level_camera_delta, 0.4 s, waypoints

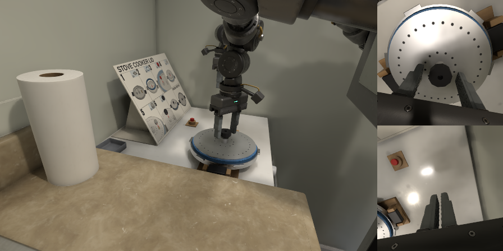R 144 231 917, 0 100 0, 38 0 92, 6. L 128 297 592, 0 100 -1, -82 -1 -58, 57. Base. Camera 391, 2 43 90, 100 -4 0

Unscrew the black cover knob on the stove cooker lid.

R500500500500500500502 L500499500500498499486 B500500500
